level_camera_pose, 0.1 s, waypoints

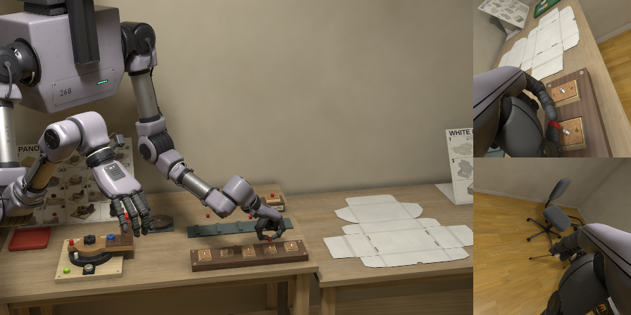R -254 637 1182, 0 100 0, 76 0 -65, 96, tips 15 -12 123, 26 105 124, 5 106 125, -16 106 122, -40 102 103. L 84 977 1659, 0 100 0, -88 0 -47, 1, tips 15 -34 108, 22 -56 109, 5 -45 63, -12 -42 56, -28 -39 52. Base. Camera 1879, -1 38 92, 100 2 0
R436659545500600500576500435096t500500500i500500500m500500500r500500500l500500500 L521744665500600500412500453001t500500500i500500500m500500500r500500500l500500500 B500500500

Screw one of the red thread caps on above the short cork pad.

L521744665500600500412500453000t501494498i500506497r500500501l500501501
